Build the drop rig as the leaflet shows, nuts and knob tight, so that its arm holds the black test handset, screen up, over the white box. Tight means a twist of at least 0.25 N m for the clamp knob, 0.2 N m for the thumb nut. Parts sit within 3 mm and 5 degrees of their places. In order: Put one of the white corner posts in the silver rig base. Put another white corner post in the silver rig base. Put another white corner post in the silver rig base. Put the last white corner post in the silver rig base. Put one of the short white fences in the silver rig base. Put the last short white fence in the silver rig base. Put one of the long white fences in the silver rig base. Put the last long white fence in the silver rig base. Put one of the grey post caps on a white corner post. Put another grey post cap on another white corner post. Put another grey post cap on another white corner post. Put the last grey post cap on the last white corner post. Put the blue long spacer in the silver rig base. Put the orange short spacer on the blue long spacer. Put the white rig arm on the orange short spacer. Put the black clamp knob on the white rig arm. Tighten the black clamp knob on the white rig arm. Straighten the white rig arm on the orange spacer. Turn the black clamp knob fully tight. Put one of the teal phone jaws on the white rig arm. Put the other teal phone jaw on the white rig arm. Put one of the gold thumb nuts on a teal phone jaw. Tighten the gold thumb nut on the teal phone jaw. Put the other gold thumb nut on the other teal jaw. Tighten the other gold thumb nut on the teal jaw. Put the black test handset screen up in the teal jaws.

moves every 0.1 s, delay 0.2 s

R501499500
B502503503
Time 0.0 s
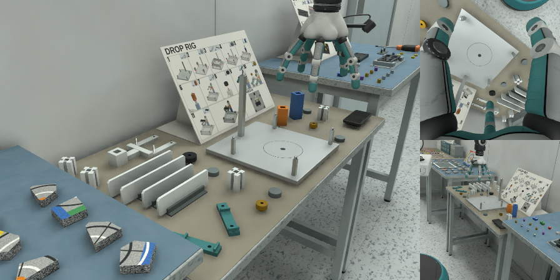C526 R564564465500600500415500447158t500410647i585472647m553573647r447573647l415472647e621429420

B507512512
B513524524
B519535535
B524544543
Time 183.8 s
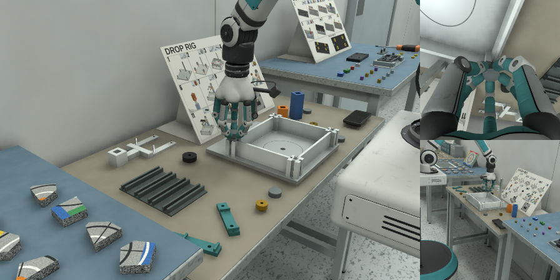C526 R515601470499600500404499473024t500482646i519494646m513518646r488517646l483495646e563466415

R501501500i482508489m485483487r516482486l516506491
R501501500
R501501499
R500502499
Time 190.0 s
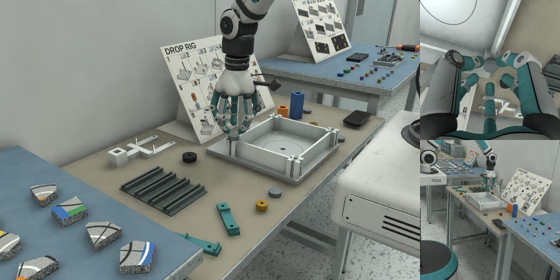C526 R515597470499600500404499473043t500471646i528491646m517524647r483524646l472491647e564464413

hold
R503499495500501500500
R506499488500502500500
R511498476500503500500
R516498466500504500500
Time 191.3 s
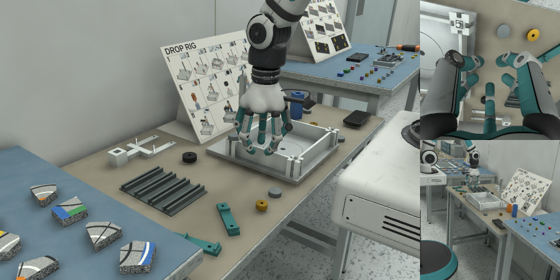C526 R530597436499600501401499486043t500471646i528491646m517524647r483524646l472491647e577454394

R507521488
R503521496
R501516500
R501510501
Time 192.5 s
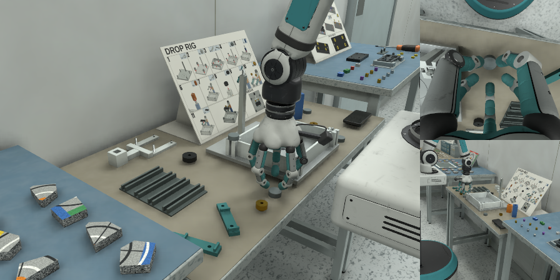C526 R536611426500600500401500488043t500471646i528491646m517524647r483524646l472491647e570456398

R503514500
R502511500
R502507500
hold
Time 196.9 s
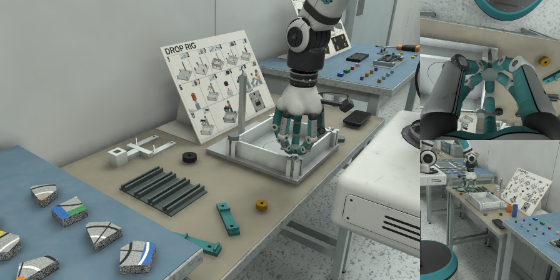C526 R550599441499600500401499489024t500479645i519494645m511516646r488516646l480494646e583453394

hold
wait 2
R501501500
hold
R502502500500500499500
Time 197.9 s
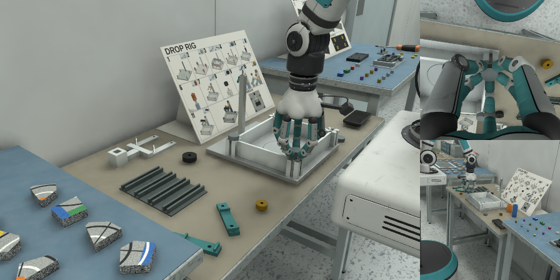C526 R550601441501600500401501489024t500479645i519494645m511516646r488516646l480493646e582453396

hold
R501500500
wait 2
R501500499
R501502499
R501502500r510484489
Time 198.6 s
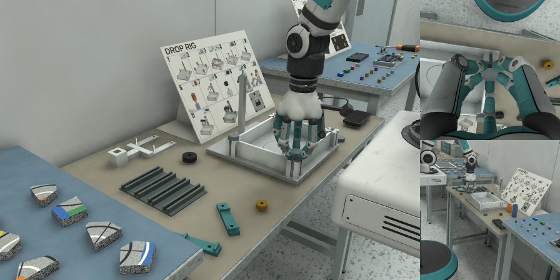C526 R550602441501600500401501489024t500479645i519494645m511516646r488516646l480493646e582453396

R501502500
R501503500
R501504500
R501504501
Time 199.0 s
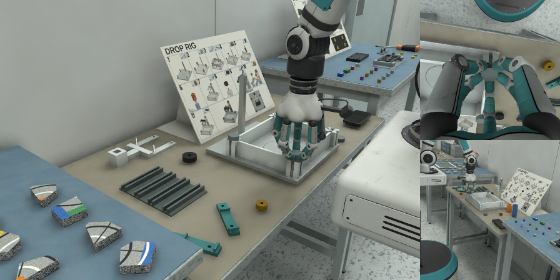C526 R550603441501600500401501489024t500479645i519494645m511516646r488515646l480493646e581454397

R502505501
R502506500
R502507500
R502508500i482504490
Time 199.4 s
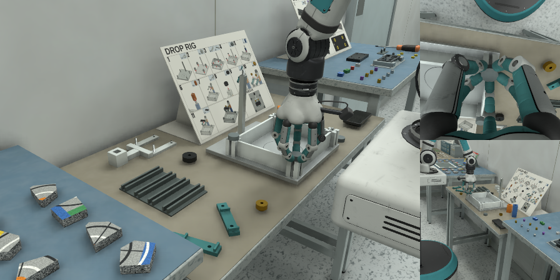C526 R550604441500600500401500489024t500480645i519494645m511516646r488515645l481493645e580454399

Ri482506490r512484489l519507489
hold
R502508500
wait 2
R502506501
R502505501
R502503500
R502501500
R502500500
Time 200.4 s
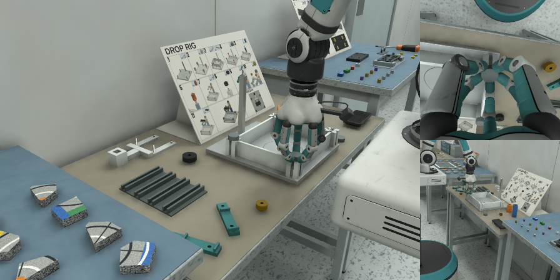C526 R550604441500600500401500489024t500480645i518494645m511516646r488516645l481493645e580454398

R502499500
R502498500
hold
R502498501
hold
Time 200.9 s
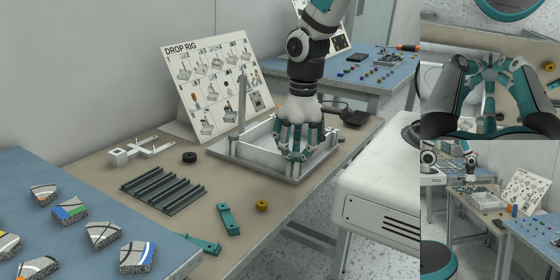C526 R550604441500600500401500489024t500480645i519495645m511516646r488516645l481494645e581454398

hold
Rt500506497i490503495m494491495r506491495l510503495
Rt500499500i499500500m500499500r500499500l501500500
Ri501500500m500501500r500501500l499500500
hold
Rt500499499i500500499m500500499r500500499l499500499
Ri500499499m500500499r499500499
Rt500495500i504498499m503503499r497503499l496498500
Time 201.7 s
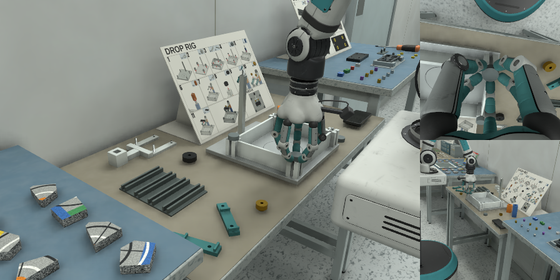C526 R551603441500600500401500489029t500478645i521494646m513519647r487519646l479494645e581454398

Rt500494501i508496500m505506499r495506500l494498501
Rt500494502i507497501m505506500l494498501
Rm503503501r497503501
Rt500498501
hold
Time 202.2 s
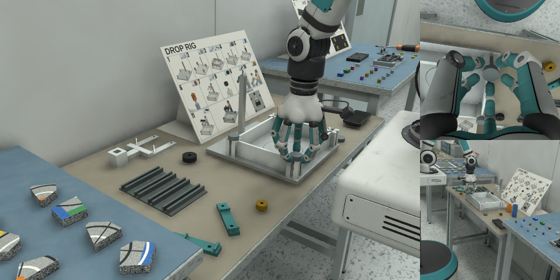C526 R551603442501600500401501489042t500472646i528491646m517524646r483524646l473492646e581454398

R501498499t500499500
R501496500
R501492500l499500500
R501487500
R500486499
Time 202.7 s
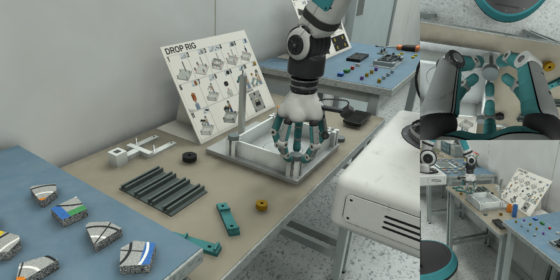C526 R551602441501600500401501489044t500470647i528491646m518524647r482524646l472491646e581454397

R500490499
R500495500
hold
hold
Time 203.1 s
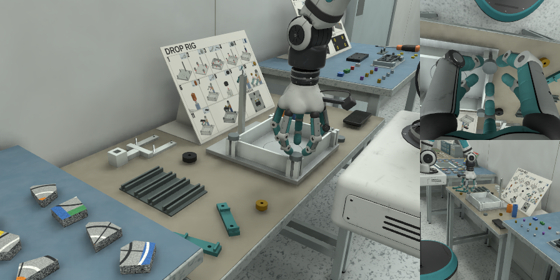C526 R551597441500600500401501489044t500470647i528491646m518524647r482524646l471491646e584452393

hold
R504499506500497500500
R509499513500494500500
R518499523500490500500
R527500532500487500500
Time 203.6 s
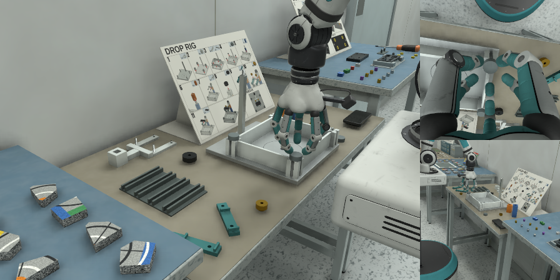C526 R552597443501600500401501486044t500470647i528491646m518524647r482524646l471491646e585452393

R531500537500484500500
R530499539500483500500
R530498539500483500500
R530496539501483500500
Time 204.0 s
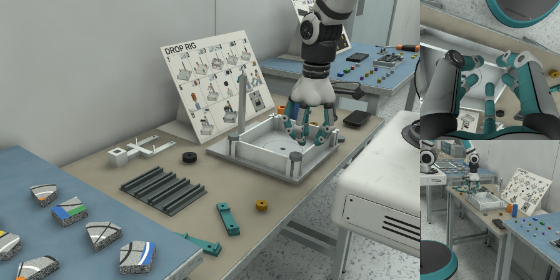C526 R563597457500600499406500466044t500470647i528491646m518524647r482524646l471491646e586454401

R532496540501482500500
R534497540501482499500
R533498540501483499500
R530499539501484499500
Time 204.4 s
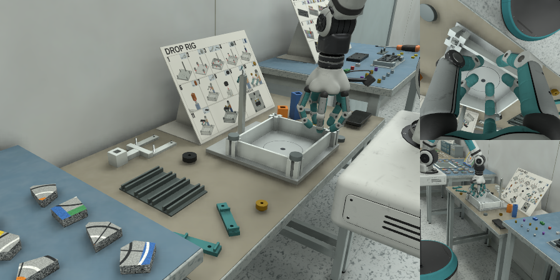C526 R576596474499600499418499442044t500470647i528491646m518524647r482524646l471491646e589457410

R530503538501485500500
R530507535500488500500
R525515528500493499500
R519521520501496499500
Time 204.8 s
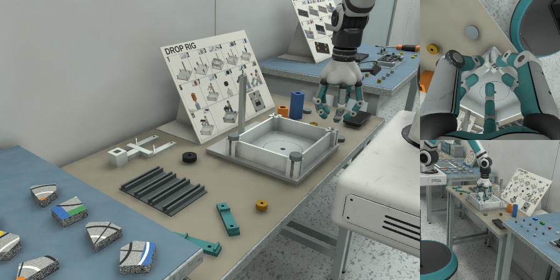C526 R589597491499600500434499425044t500470647i528491646m518524647r482524646l471491646e593462422

R511523510
R504520503
R500514501
R499509501
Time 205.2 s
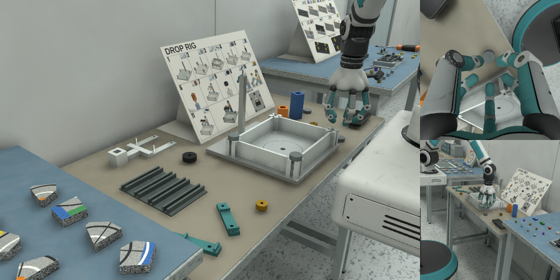C526 R596605499500600499438499421044t500470647i528491646m518524647r482524646l471491646e595467430

R499504500
hold
hold
hold
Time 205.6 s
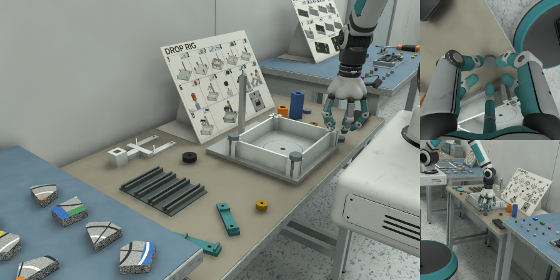C526 R596610500500600500438500421044t500470647i528491646m518524647r482524646l471491646e595470433

hold
R500499499
R499499498
hold
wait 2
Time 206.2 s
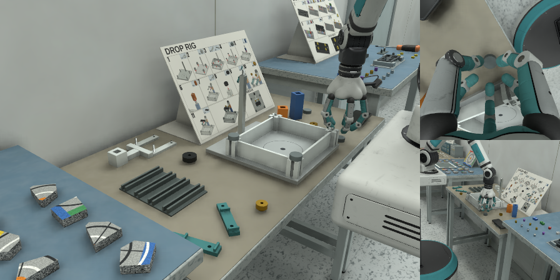C526 R596609499500600500438500421044t500470647i528491646m518524647r482524646l471491646e595470433

R501501500
R501505500
R500510499
R499513499
R499514499
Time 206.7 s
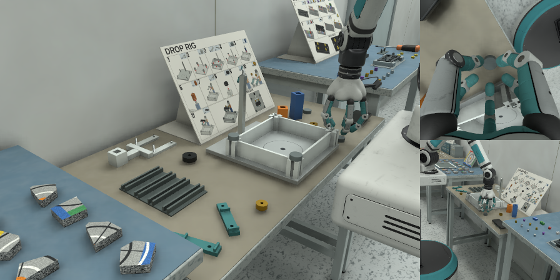C526 R596611499500600500438500421044t500470647i528491646m518524647r482524646l471491646e595470433

R499514500
R500511499
R501507498
R501503498
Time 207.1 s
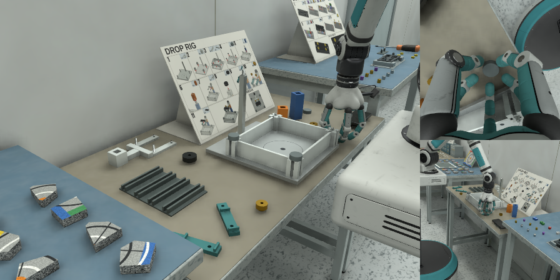C526 R595618500500600500438500421044t500470647i528491646m518524647r482524646l471491646e595473437

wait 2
Rt500503500i497501500m498497500r502498500l503500500
Rt500505500i496501500m497496500r503497500l504501500
Rr503497500l504501500
Rt500505500i496501500m497496500r503496500l504501500
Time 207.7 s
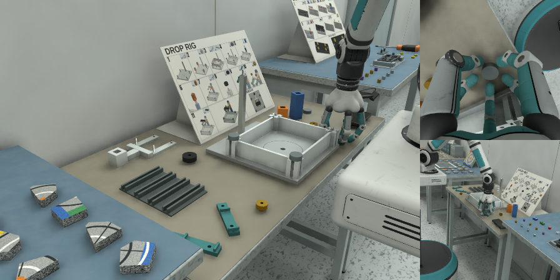C526 R595619499500600500438500421043t500471647i528491646m517524646r482524646l472491646e595474438

R500500499500500501500t500505500i496501500m497496500r503496500l504501500
Rt500505500i496501500m497496500r503496500l504501500
Rt500505500i496501500m497496500r503496500l504502500
Rt500499500i496502500m501500500r503496500l504502500
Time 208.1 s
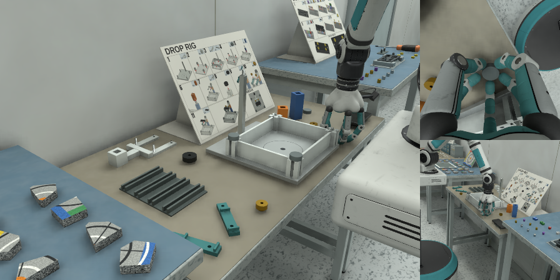C526 R595619499500600500438500421031t500477647i524492646m514519647r486520647l476492646e595474438

Ri500501500m501500499r503496500l504502500
Rt500499499r500500499l505501500
Rt500506498i494502497m496494497r504495497l505501497
R501500499t500512495i486505493m491487493r508489492l512504493
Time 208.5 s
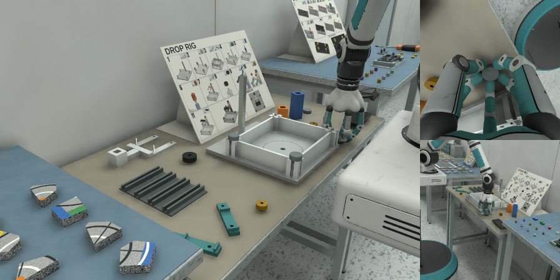C526 R595619499499600500438500421028t500477647i522493647m514519647r488516647l481494647e595474438

R501497499t500516493i478507488m486482489r512483488l518506488
R500491499t500515492i478507488m486482488r513482488l519506488
R500483498t500515492m487482488r512483488
R499473497
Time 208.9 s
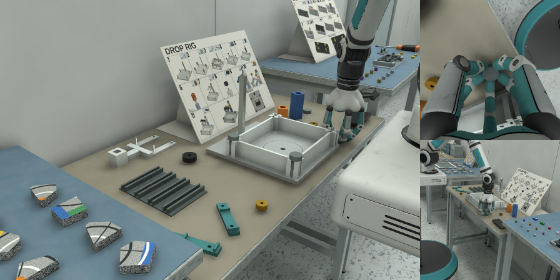C526 R595618499499600500438499421024t500480646i520493646m512517646r489515646l482494646e595474438

R498464496m488481488
R495462493500503500500i479508488l518506489
R491467488500506500500
R486476482500509500500
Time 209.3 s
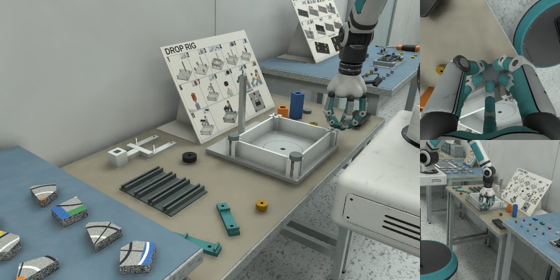C526 R595606498499600500438500422024t500480646i520493646m512517646r489515646l483494646e595468431

R482486476499513500500
R481494477499514500500
R484499481500511500500
R489502488500507500500
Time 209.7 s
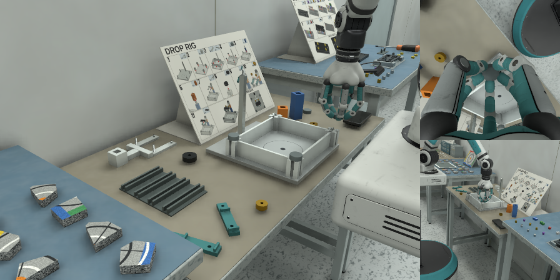C526 R588597490500600500426500433024t500480646i520493646m512517646r489515646l483494646e593461420

R495506494499504500500
R499507498
R501506499
R501503499
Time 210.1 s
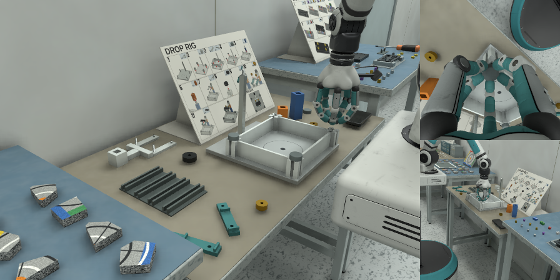C526 R584599485500600500420500440024t500480646i520493646m512517646r489515646l483494646e591460418

Rl517506490
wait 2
R500501499m489480487
R500502499
R500503498
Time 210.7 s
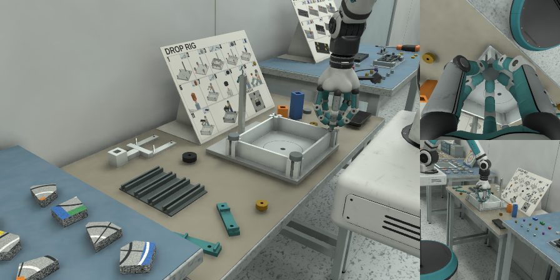C526 R584600485500600500420500440024t500480646i520493646m512517646r489515646l482494646e591461419

R500502498
R500501498
hold
Ri479509487
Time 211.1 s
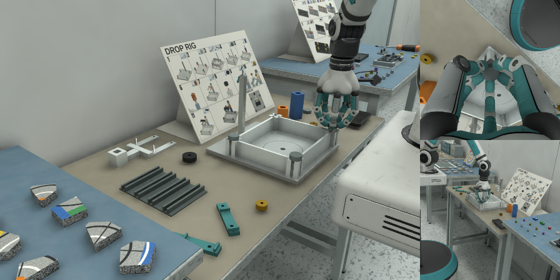C526 R584601485500600500420500440024t500480646i520493646m512517646r489515646l482495646e591461419

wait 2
R501500500l516505491
R501501500
R501502499
R501502499
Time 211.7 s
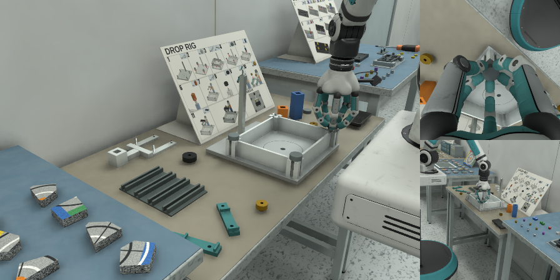C526 R584602485500600500420500440024t500480646i520493646m512517646r489515646l482494646e591461420

R501503499
R500503500
R500503500
R500503499
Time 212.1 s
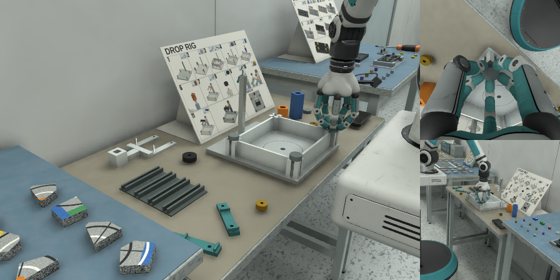C526 R584603485500600500420500440024t500480646i520493646m512517646r489515646l482494646e591462420

R500505499t499516491i480510487
R500506499
R500506499
R500507499
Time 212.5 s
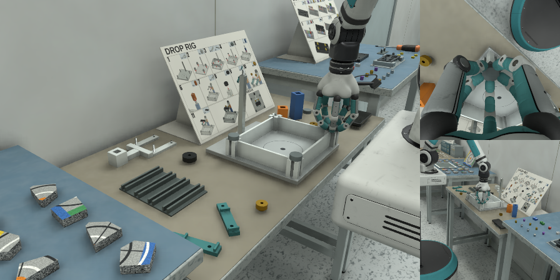C526 R584604485500600500420500440024t500480646i520493646m512517646r489515646l482494646e591462421

Rt499516491m488480487r512484489
Rt500515492i479507488m487482488r512483488l518506488
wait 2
R501506499
R501505499
R501504499
R501502499
R500500498
R500499498
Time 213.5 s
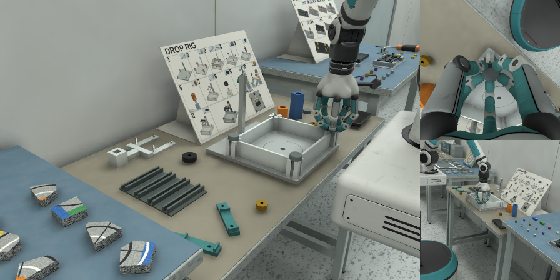C526 R584604485500600500420500440023t500480646i520493646m512517646r489515646l483494645e591462421

R500498498
hold
R500498499
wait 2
Rt500508496i489504495m494490495r507491495l510503495
Rt500501500i499500500m500499500r500499500l501500500
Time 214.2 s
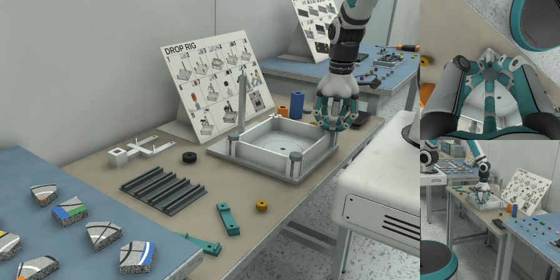C526 R584603485500600500420500440024t500480646i520493646m512517646r488515646l482494645e591462421

Rt500499500i501500500m500501500r499500500l499500500
Rr500500499
Rt500500499i500500499m500501499r500500499l500500499
R500499499t500499499i501500499r500501499l500500499
Rt500495499i504499499m503504499r497504499l496499499
Rt500491499i508498499m505506500r495508500l491497500
Rt500493500i507499500m504505501l491497501
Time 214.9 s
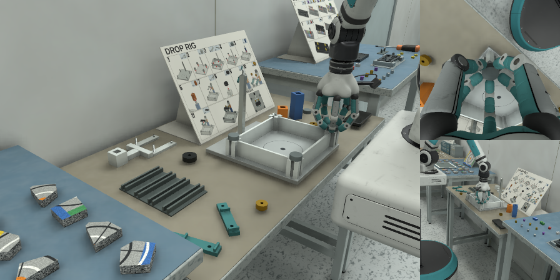C526 R584603485500600500420500440029t500477646i523492646m513519646r487517646l480493646e591462421

Rt500497501i503499501m503503501r497505501l494498501
hold
hold
R500498499l500500501
R500495499
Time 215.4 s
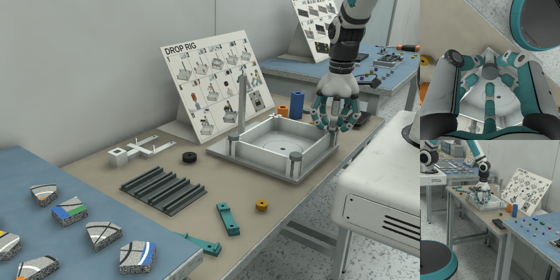C526 R584603485500600500420500440044t500470647i529490647m517524646r482524646l471491646e591462421

R500491499
R500487500
R499487500
R500490500
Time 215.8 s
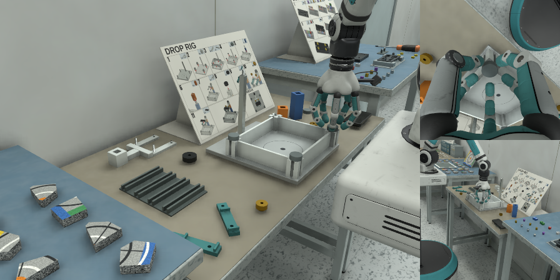C526 R584601484500600500420500440044t500470647i528490647m517524646r482524646l471491647e591461419

R501494500
hold
R500498499
R500499499
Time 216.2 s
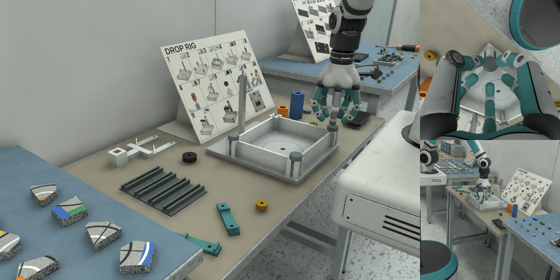C526 R584597485500600500420500440044t500470647i528490647m517524646r482524646l471491647e591459416

hold
R501500503
R503499509500499500500
R505499519500498500500
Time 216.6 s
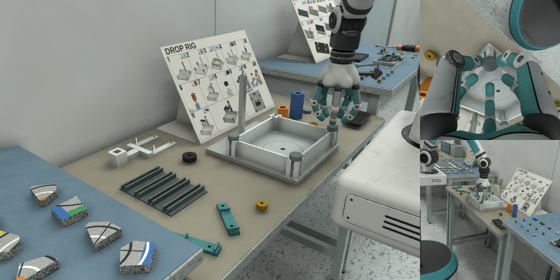C526 R584597485500600500420500440044t500470647i528490647m517524647r482524646l471491647e591459416

R508499532500497500500
R511499541500496500500
R513498545500495500500
R513498545500495500500
